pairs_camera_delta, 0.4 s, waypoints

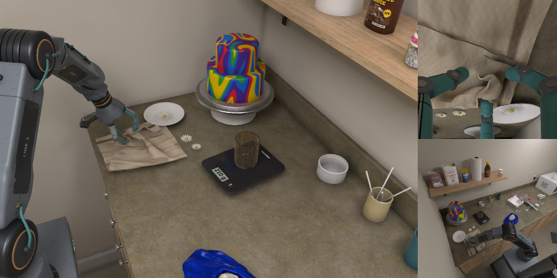R -281 -22 1309, 28 62 74, 0 -77 64, 55, tips 0 -36 147, 31 18 146, -30 17 147. Camera 844, 1 -78 -62

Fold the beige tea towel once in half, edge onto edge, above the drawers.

position x=-1 y=-2 z=+2 rotation rx=-1.6 ry=+2.5 rz=+1.0 grip=+1 thumb thumb_x=+0 thumb_y=+0 thumb_z=+0 index index_x=+0 index_y=+0 index_z=+0 middle middle_x=+0 middle_y=+0 middle_z=+0
